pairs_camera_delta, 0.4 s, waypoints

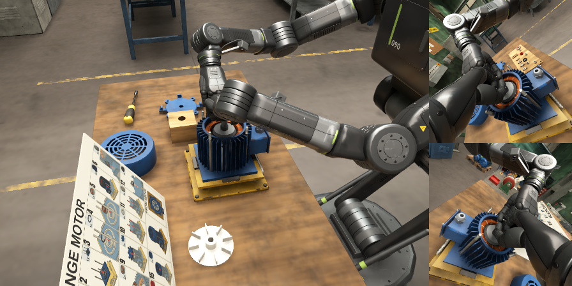R 21 -75 898, 6 89 45, 16 43 -89, 0, tips 34 64 102, 20 41 61, 5 42 67, -10 37 59, -22 37 54. L 32 -45 859, -3 62 78, 19 77 -61, 0, tips 34 -65 102, 21 -42 64, 5 -40 63, -10 -38 59, -22 -37 54. Base. Camera 702, -1 -77 -64

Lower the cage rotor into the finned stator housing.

R: position x=+8 y=+13 z=-6 rotation rx=+0.8 ry=-1.6 rz=-0.3 thumb thumb_x=-1 thumb_y=+1 thumb_z=+0 index index_x=+1 index_y=+3 index_z=+6 middle middle_x=-1 middle_y=+1 middle_z=+1 ring ring_x=+0 ring_y=+0 ring_z=+0 little little_x=+1 little_y=+0 little_z=+0 | L: position x=-1 y=-3 z=+16 rotation rx=-1.0 ry=+0.3 rz=-0.2 thumb thumb_x=+0 thumb_y=-1 thumb_z=-1 index index_x=+1 index_y=-5 index_z=+7 middle middle_x=-1 middle_y=-2 middle_z=+3 ring ring_x=+0 ring_y=+0 ring_z=+0 little little_x=+0 little_y=+0 little_z=+0 | base forward=+0 left=+0 turn_left=+0.0
